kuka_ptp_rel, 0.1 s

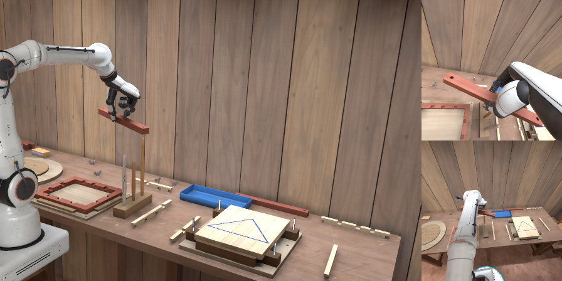R joints 4 -12 106 -18 55 12, 591 -6 385, 9 20 -97, 91 -42 0, 11, tips 21 45 176, 22 89 178, 10 64 89, -15 61 79, -31 60 72. Torso joints 530. Base. Camera -837 -1049 790, 88 39 -27, 42 -91 6

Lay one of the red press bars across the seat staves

PTP_REL {A1 -0.12, A2 0.01, A3 0.00, A4 -0.14, A5 0.01, A6 0.16}
GRIP(0.0)
SET_base({forward -0.7, left -25.0, turn_left 0.04})
